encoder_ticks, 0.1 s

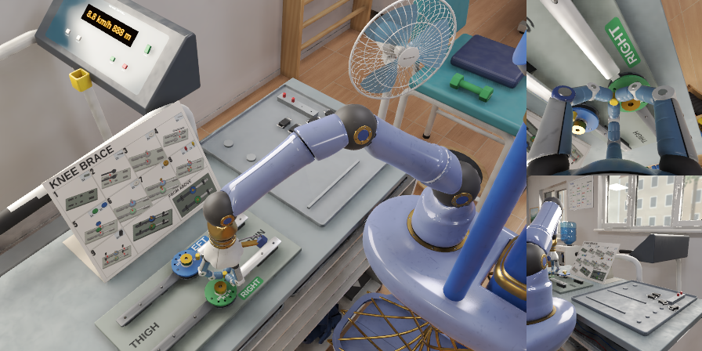R joints -42 49 23 72 -19 62 -46, 381 472 65, 0 0 -100, -40 92 0, 7, tips 0 -11 132, 10 5 132, -11 6 131. Torso joints 538. Base. Camera -129 949 1138, 44 -53 -72, -76 -65 1
1565,2603,2311,2871,1828,2759,1521,7,0,-11,132,10,5,132,-11,6,131,538,0,0,2048

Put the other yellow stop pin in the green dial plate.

1565,2605,2311,2871,1828,2757,1521,0,0,-8,130,4,3,128,-4,3,126,538,0,0,2048
